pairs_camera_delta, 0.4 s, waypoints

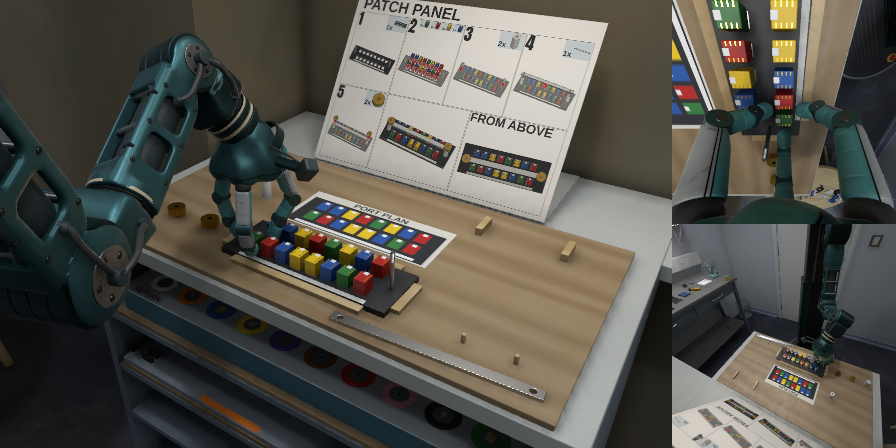R -108 15 813, 0 86 51, -90 22 -38, 33, tips 0 -24 152, 21 12 152, -22 13 152. Base. Camera 464, 0 -86 -51

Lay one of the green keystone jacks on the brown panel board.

position x=+0 y=+0 z=+0 grip=-12 thumb thumb_x=+0 thumb_y=+7 thumb_z=+0 index index_x=-6 index_y=-3 index_z=+0 middle middle_x=+6 middle_y=-3 middle_z=+0 | base forward=+0 left=+0 turn_left=+0.0
